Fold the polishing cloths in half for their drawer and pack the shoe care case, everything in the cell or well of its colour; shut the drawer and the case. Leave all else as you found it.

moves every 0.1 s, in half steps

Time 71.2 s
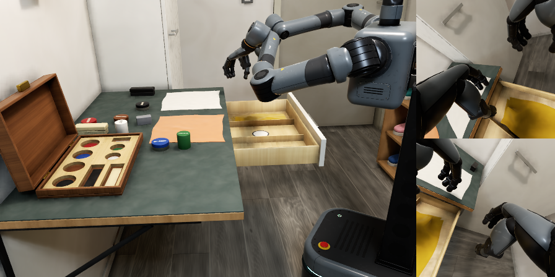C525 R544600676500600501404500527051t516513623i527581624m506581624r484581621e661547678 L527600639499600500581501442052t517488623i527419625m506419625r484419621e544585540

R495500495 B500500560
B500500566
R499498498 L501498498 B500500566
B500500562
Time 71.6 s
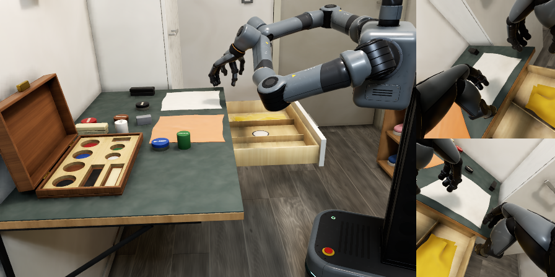C525 R521600650500600501400500508051t516513623i527581624m506581624r484581621e635547676 L511600611499600500591501459052t517488623i527419625m506419625r484419621e548585519

B500500555
L500500500 B500500542
R501500502 B500500527
R503500505 L501500504 B500500510
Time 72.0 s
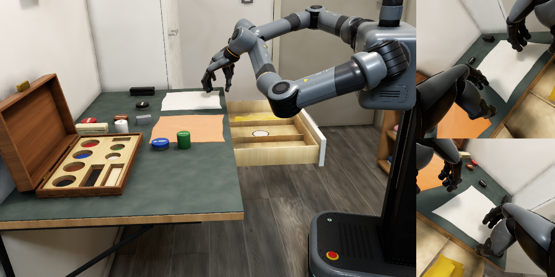C525 R510600634500600501400500496051t516513623i527581624m506581624r484581621e618547672 L505601593500600500595501470052t517488623i527419625m506419625r484419621e553585504

R504500507 L502500507
L503498505
hold
L501500498
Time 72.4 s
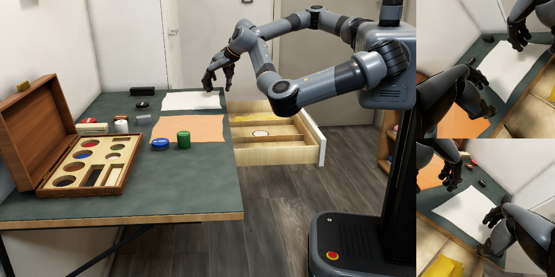C525 R511600635500600501400500496051t516513623i527581624m506581624r484581621e619547672 L505600595499600500595501470052t517488623i527419625m506419625r484419621e553585505

hold
hold
hold
R488500505500498500500 L489502503500498500500
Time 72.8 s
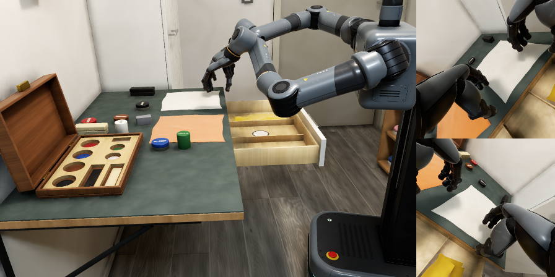C525 R510600635500600501400500496051t516513623i527581624m506581624r484581621e619547672 L505601595499600500595501470052t517488623i527419625m506419625r484419621e553585505

R472502511500496500500 L475502510500496500500
R454504519500494500500 L460504518500494500500
R438506525500494500500 L448504525500494500500
R426506530500492500500 L436504531500492500500
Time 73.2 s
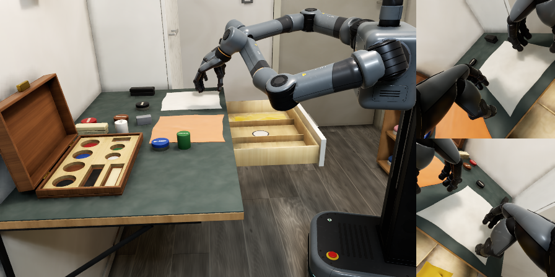C525 R499601640501600501400501492051t516513623i527581624m506581624r484581621e611549669 L495601599500600499597500474052t517488623i527419625m506419625r484419621e553582511

R419508532500490500500 L429504535501490502500
R415508533501490502500 L426508536501490502500
R417510534501490502500 L427514532501490502500
R426522528501492502500 L438526525501492502500
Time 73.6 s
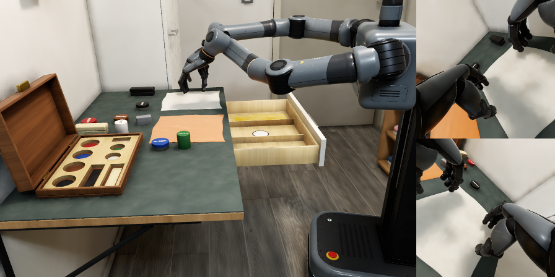C525 R480603647500600501401501484051t516513623i527581624m506581624r484581621e596554657 L479604606500600500598500482052t517488623i527419625m506419625r484419621e554574526

R437534520501494502500 L450536518501494502500
R458542511 L464538509
R476542504 L477536502
R487530503 L488528499
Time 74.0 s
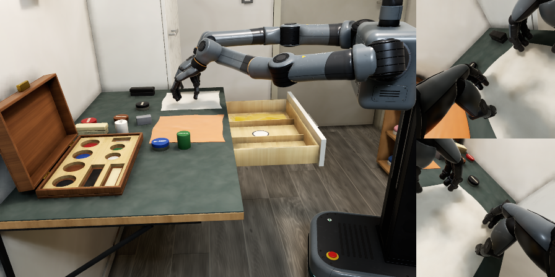C525 R472612649500600501402500482051t516513623i527581624m506581624r484581621e585560642 L472613608500600500599500484052t517488623i527419625m506419625r484419621e558571536

R494518500 L494516500
R498508499500500500500
L499500502
R500500500
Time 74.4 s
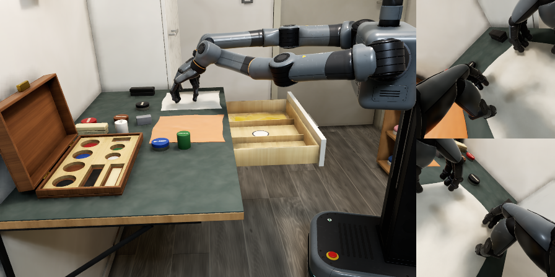C525 R472614649500600501402500482051t516513623i527581624m506581624r484581621e583561639 L472614608499600500599501484052t517488623i527419625m506419625r484419621e559571537

hold
hold
hold
R501508498 L500508500
R501518498 L500516500
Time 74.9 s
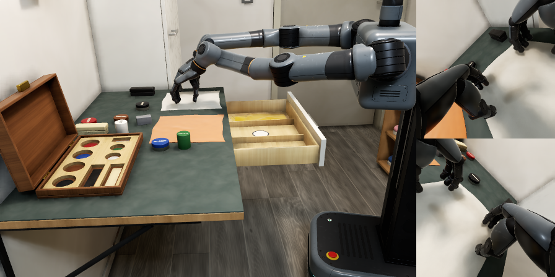C525 R472615649500600501402500482051t516513623i527581624m506581624r484581621e583562639 L472615608499600500599501484052t517488623i527419625m506419625r484419621e559571538

R499524498 L500522500
R498524499 L501524498
R499518498 L501520498
R500510500 L498512499
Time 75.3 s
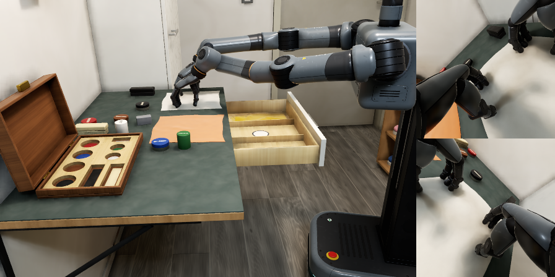C525 R471619648500600501402500482051t516513623i527581624m506580624r484581621e582564637 L471619608499600500599501484051t517488623i527420625m506420624r484419621e560573538

R500504500
Rm500501501
Rt501499501 Li500499500
hold
Rt501503500i500497500m500498500r500497500 Lt500496500i500503500m500502500r500503500
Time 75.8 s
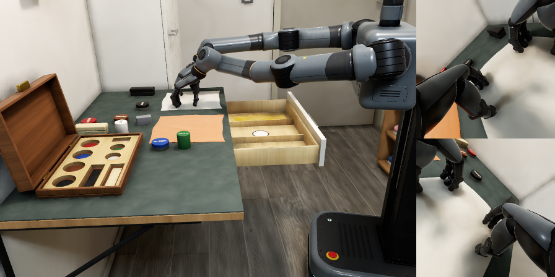C525 R471619648499600501402500482051t517513624i527581624m506581625r484581621e582564636 L471619608499600500599502484051t517488623i527420625m506420624r484419621e560573539

R500504500499500502500t500505500i500495500m500495500r500495500 L500504500499500502500t500494500i500505500m500505500r500505500
hold
R502504501499500502500i500495500m500495500r500495500 Li500505500m500505500r500505500
Rt500505500i500496500m500496500r500496500 Lt500495500m500503500
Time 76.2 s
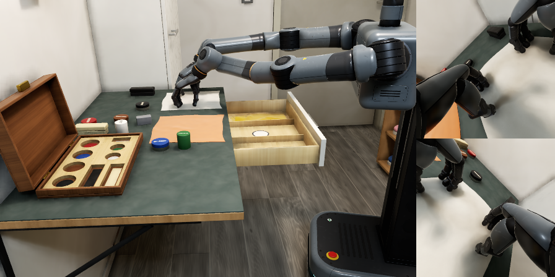C525 R472619648498600501402498482044t516515624i526575624m506575625r485575621e583564639 L472619608498600500599502483043t516485623i526425625m506425624r485425621e560574538

hold
Rt501505500 Li500502500
Rt501506499i500498500m500499500r500497500 Lt501494499i500504499m500501500r500504500
Rt501503500i500499500m500498500 Lt501484497i499509498m500504499r501506500
Rt500508500i500496500m500495500r501494500 L498504499t502474494i499514497m500507498
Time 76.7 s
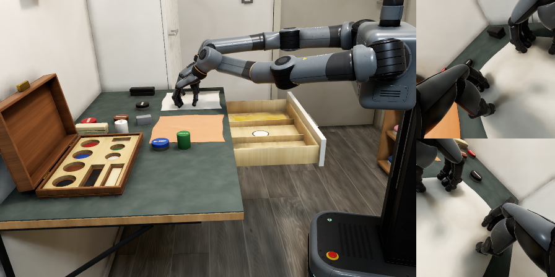C525 R472619649498600501402498482039t517517624i526572624m506572625r485571621e584564640 L472619608498600500599502483036t517481623i526430624m506427624r485429621e560574538

Rt500501500i500496500m500495500r501494500 L498504499t502473493i499514497m500508498r500504500
Rm500495500 Lt502481495i499511498m500508499r500504500
R498506501i500496500m500496500 Lt501489497i499509498m500507499r501506500
Rt501504500i500501500m500500499r500498500 Li499507498m500507499r501506500
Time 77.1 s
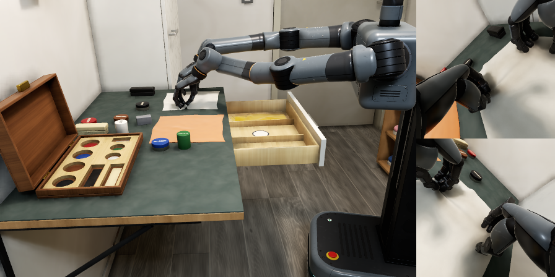C525 R472619648498600501402499482035t516516624i525568624m506567625r486566621e583564640 L472620608498600500599502484001t519456617i525442622m506436622r486434621e560574538

Rt501514498i500496499m500498499r500497500 Lt500496500m500505500r501506500
Rt500505500i500499500m500499500r500500499 Lt500501502i500504500r500505500
Rt500507499i500499500m500500501r500499500 Lt500504503i500501501m500501501r500505500
Rt501515497i500494499m500497499r500498500 Lt499506503i500499502m500501501r500504499
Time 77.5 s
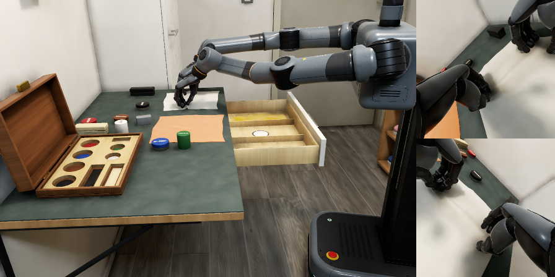C525 R472619648498600501402499482029t517520624i525566624m506565624r486564621e583564640 L472620608498600500599502484000t518456619i524445622m506441623r486442621e560574538

Rt500506500i500499500m500500501r500501500 Lt499506502r500504499
Rt501505500m500499500r500499500 Lt499506502i500499501
Rt501512498i500495499m500496499r500497500 Lt500505502m500500501r500502500
Rt502522493i499488496m500492497r500495500 Lt500510502i501491501m500492501r499492500
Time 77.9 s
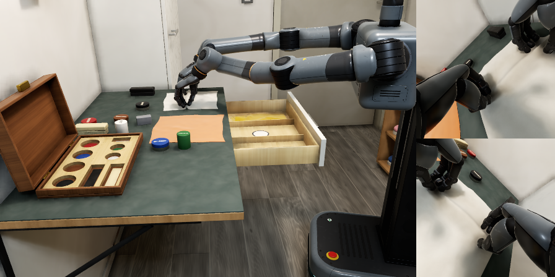C525 R472619649498600501402498482021t517526623i525564624m506564624r486563621e583564640 L472620608497600500599503484003t517463622i524444623m506442623r487446621e560574538

Rt502521494i499489497 Li501489502m500491502r499489500
Rt501510497i500495499m500495499r500496500 Lt500509501i501489501r499492500
Rt500499501i500499501m500499501r500497500 Lt499508501i501491501m500495501r500495500
Rt500496502i500500501r500497500
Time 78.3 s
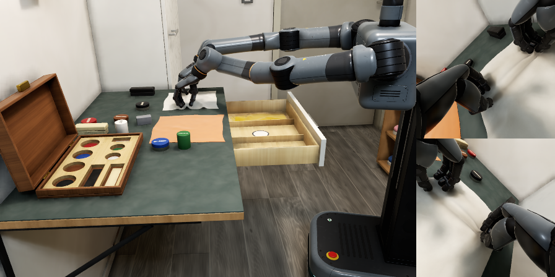C525 R472620648498600501402498482000t518541620i524556622m506557622r486558621e583564640 L472619608498600500599502484019t517470623i525435624m506435624r486436621e560574538

Rt500495502m500500501r500497500 Lt499505501
Rt499494502i500501501r500497500
Rt499495502m500499501r500497500 Lm500499501
Rt499495502i500501501m500500501 Li500499501m500500501
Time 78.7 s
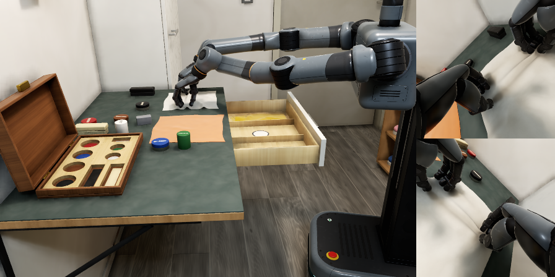C525 R472620648498600501402498482004t517536622i524557624m506557624r487554621e583564640 L471619608498600500599502484023t517472623i525432625m506433625r486435621e560574538

Ri500501501 Li500500501
Rm500499500r500499500 Lt500503501i500501500m500501500
Rr500498500 Li500502500
Rt500499500i500499500m500498500
Rt501507498i500495498m500496499 Li500502500m500501500
Rt502517494i499490496m500494498 Lt500502501i500502500
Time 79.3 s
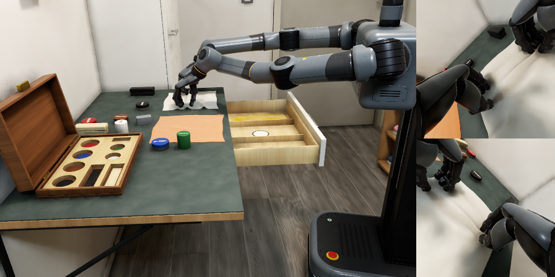C525 R472620648498600501402498482000t518538622i524555623m506554624r487551621e583564640 L471619608497600500599503484023t517473624i525433625m506434625r486435621e560574538

Rt503522491i499486495m500493497 Li500503500
hold
Rt502520491i499488495m500494497r500499500 Lt500502500i500502499
Ri499487494m500493497r500498500 Lt500502500i500500499
Rt503521491
Lt500501500
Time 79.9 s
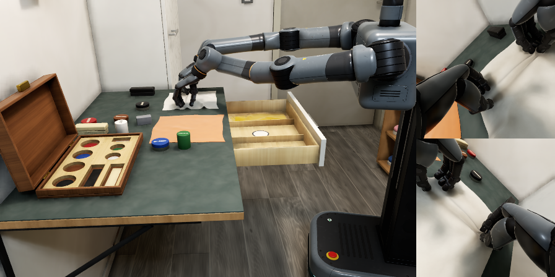C525 R472619649498600501402498482000t517539622i524554624m506552624r487549621e583564640 L472619608498600500599502484021t517472624i525435624m506434625r486435621e560574538

Ri499487495
Rr500499500
Lm500501499
Ri499486494m500493497
hold
Rt503522491
Rm500493497
hold
Ri499485494m500492496r500499500 Lt500501500
Rt503522490
hold
Rt503523490m500492496
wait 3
Lt500500501
hold
hold
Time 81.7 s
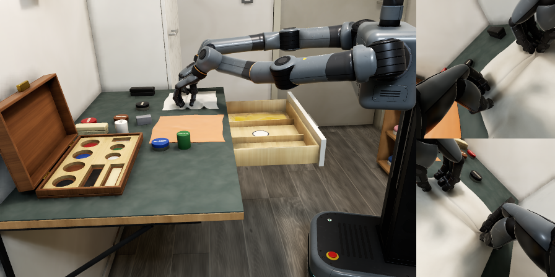C525 R472619648498600501402498482000t517539622i524554624m506552624r487548621e583564640 L472619608498600500599502484019t517471624i525435624m506435624r486435621e560574538

hold
hold
hold
hold
Lt501501499
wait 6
Lt500500501i500500501
hold
hold
Li500499500
hold
hold
hold
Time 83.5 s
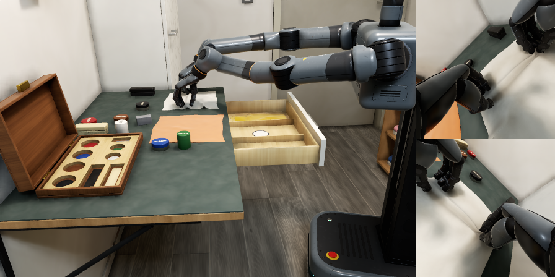C525 R472619648498600501402498482000t517539622i524554624m506552624r487548621e583564640 L472619608498600500599502484020t517471624i525435625m506435624r486435621e560574538

hold
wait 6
R500498500t502520492i499488495m500494497r500502500e501490504 L500500500t500506500i500495500m500494501r500495500
R502494501t501505497i500500498m500505499r499507500 L500496500t501511500i501492500m500491501r499492500
Rt500487501i501513500m500517501r498524502 Lt500512499
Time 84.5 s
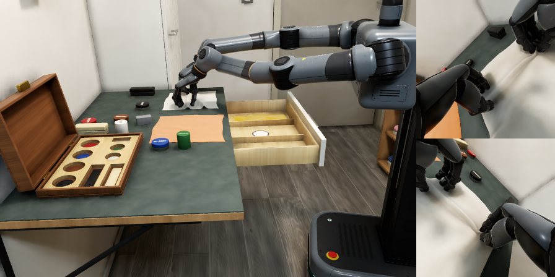C525 R472619649498600501402498482000t517540622i524555624m506555624r487552621e584563641 L472619608498600500599502484033t517478624i526429625m506429625r485429621e560574537

Rt500481501i502518500m500515500r498519501 L502496501499500502500t500505500m500496500
Rt500479502i502518501m500513500r499513500 Lt499500500
Rt500488501i501510501m500509500r499507498
Rt500496500i500503500m500506500 Lt500498500
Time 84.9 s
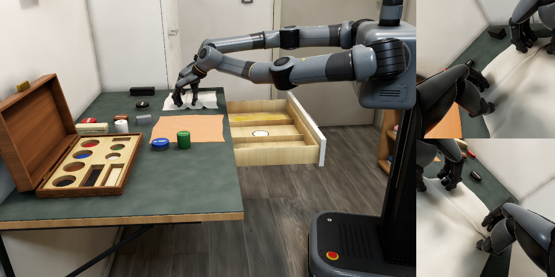C525 R472619649498600501402498482036t517520623i526573625m506571624r485570621e584563641 L472619608497600500599503484037t516481624i526427625m506427625r485427621e559574537

R500498500r500504500
Rr500502500
R504498499 L506500502
R511500499501500502500 L510502501499500502500
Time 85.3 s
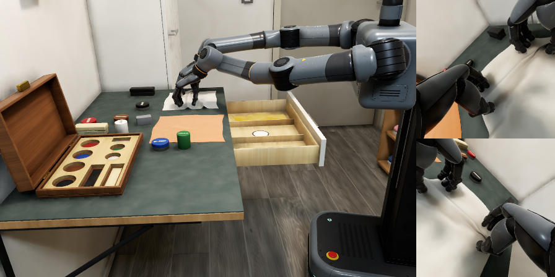C525 R472618648498600501402498482036t517520623i526573624m506573624r485573621e585563642 L472619608497600500599503484036t517480624i526427625m506427625r485427621e559574536

R512502501501500504500 L513502499501500504500
R512504501499500504500 L513502499501500504500
R506506500 L509506498
R502506499 L504506499
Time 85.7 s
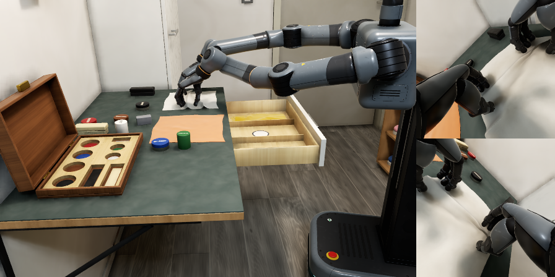C525 R474619649495600501402496482036t517520623i526573624m506573624r485573621e589563648 L475619608494600500598506484035t517478623i526427625m506427625r485427621e558578532

L502506501
hold
Rt500500501 Lt500503500
hold
Rt500501500i500498500m500498500r500498500 Lt500499501i500504500m500503500r500502500
Rt500505500i500496500m500495500r500495500 Lt500497501i499506500m500506500r500504500
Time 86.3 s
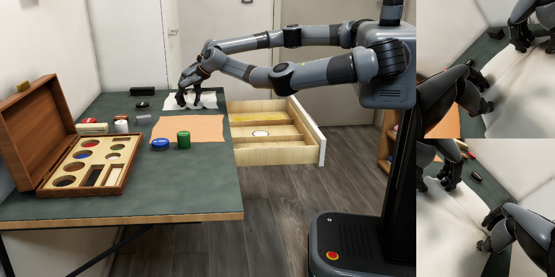C525 R475619648496600501402496482035t516521624i526572624m506572624r485572621e589563648 L475619608494600500599505484032t517477623i526429625m506428625r485428621e558578532

hold
Ri500496500m500495500r500495500 Lt500495500i500505500m500506500r500504500
Rt501505500i500496500m500496500r500496500 Lt501493498i500504499m500502499r501507500
Rt501506499i500496500 Lt502483495i499509497m500504498r501508500
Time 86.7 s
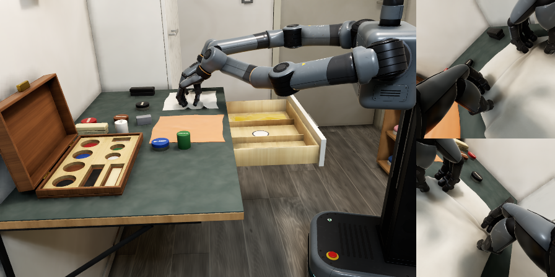C525 R475619649496600501402496482028t516523624i525567624m506566624r486566621e589563648 L475619608495600500598505484021t517472623i525435624m506434624r486434621e558578532

Rt501512497i500496499m500498499r500496500 Lt503476493i499513496m500506498r501507500
Rt502523494i499491497m500495498r500496500 Lt502483495i499510497
Rt503526492i499489497m500494498 Lt501493498i500505499m500503499r500502500
Rt502518495r500498500 Lt498518505i501490503m500496502r500496500
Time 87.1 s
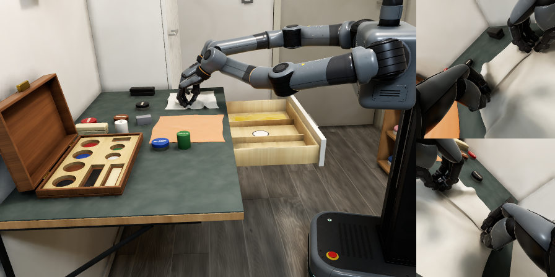C525 R474619648496600501402496482001t518543619i525560623m506562623r486562621e589563648 L475620608495600500599505484000t519456619i524444622m506439623r486439621e558578532

Rt501506498m500497500r500497500 Lt498522506i501488504
Rt500500501i500497500r500497500 Li501490503
Rt500496502i500498500m500499501r500497500 Lt499509502i500496501
Rt499495502i500499500r500497500 Lt499506501i500501499
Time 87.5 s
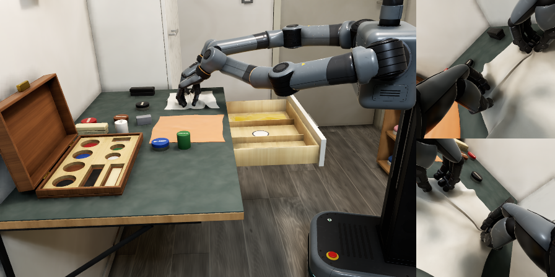C525 R474619648495600501402496482002t518541620i525559623m506560623r486559621e589563648 L475619608494600500599506484020t517470623i525433625m506434625r486435621e558578532

Rt499495502r500497500 Li500502499
Rt500495502i500501501 Lt499506501
Rt500496502
Rm500500501r500499500 Lt499505501m500501500
Rt500504499i500497499m500498500 Lt500497500i500504500m500506499r500504500
Rt501514495i499491497m500495499r500499500 Lt500496500
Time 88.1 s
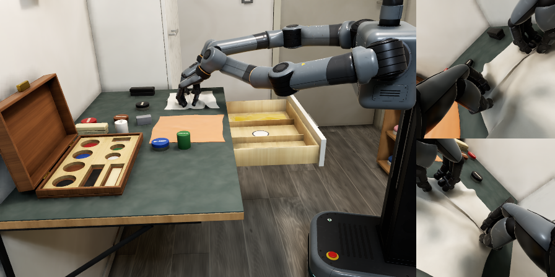C525 R474619648496600501402496482006t517538622i525560624m506559624r487556621e589563648 L475619608495600500599505484018t517470624i525435625m506436625r486436621e558578532

Rt503522491i499486495m500492497r500499500 Lt500496500i500505500m500506500r500504500
Rr500499500 Lt500495500i500505500m500504500r500504500
Ri499487495r500498500 Lt500495500i500505500m500504500r500504500
Rt503517492m500494498 Lt500494500i500505500m500505500r500504500
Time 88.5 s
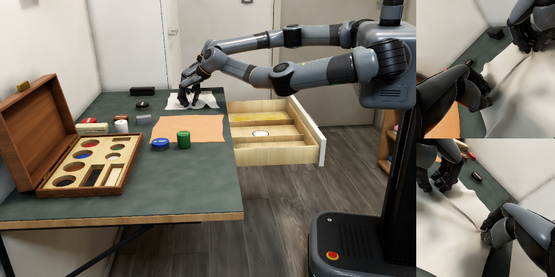C525 R474619648495600501402496482000t517543621i525558624m506557624r487555621e589563648 L475619608495600500598505484009t517468624i525441625m506443624r486441621e558578532

Ri499486495 Lt500493499i500505500m500505500r500505500
Rr500499500 Lt500492499i500505500m500505500r500504500
Rt503517492m500493497 Lt500492499i499506500m500505500r500505500
Rt503518492i499485495r500499500 Li499506499m500506499r500505500
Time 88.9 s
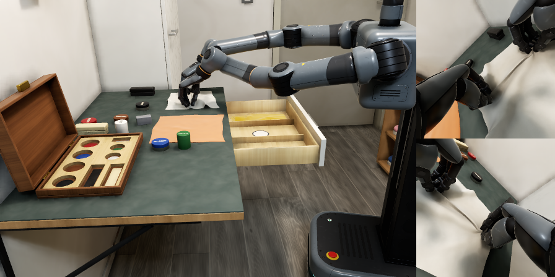C525 R474619648495600501402496482000t517543621i525558624m506557624r487553621e589563648 L475619608494600500598506484001t516464624i524446625m506447625r487446621e558578532

Lt501496499i499506499m500502499r500505500
Rr500499500 Lt502484495i499509497m500505497r500505500
Rt503519491i499485494m500493497r500499500 Lt503474490i499514494m500508496
Lt504468486i499518492m500510495
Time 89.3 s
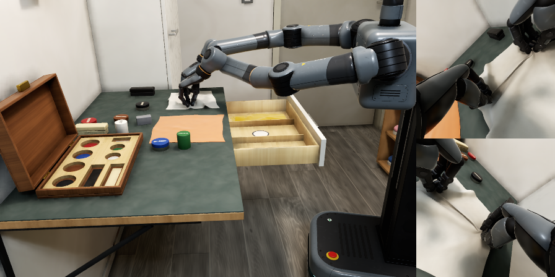C525 R474619648495600501402495482000t517543621i524558625m506556624r487552621e589563648 L475619608494600500598506484000t516463625i524448625m506447625r487452621e558578532

hold
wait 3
L501504498t504472488i499515493m500508496r500498500
L502500499499500502500t502489495i500501498m500497499r499493500
L509496498t501511500i501485500m500483501r498475502e490502483
